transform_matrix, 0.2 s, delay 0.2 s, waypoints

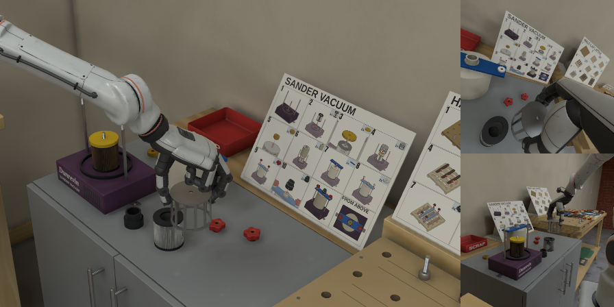R 395 -538 175, 0 2 -100, 77 -64 -2, 77, tips 22 14 177, 34 111 178, 9 112 178, -14 61 80, -31 59 72. Base. Camera -686 -1413 1114, 70 50 -51, 59 -81 1
matrix: 0.641 0.768 -0.005 0.395 0.768 -0.640 0.020 -0.538 0.012 -0.016 -1.000 0.175; gripper: 0.077; thumb: 0.022 0.014 0.177; index: 0.034 0.111 0.178; middle: 0.009 0.112 0.178; ring: -0.014 0.061 0.080; little: -0.031 0.059 0.072
base: 0.000 0.000 0.000

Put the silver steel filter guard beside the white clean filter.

matrix: 0.694 0.720 -0.003 0.386 0.720 -0.693 0.010 -0.566 0.005 -0.009 -1.000 0.096; gripper: 0.062; thumb: 0.022 0.025 0.176; index: 0.033 0.104 0.177; middle: 0.009 0.108 0.177; ring: -0.015 0.061 0.079; little: -0.030 0.059 0.073
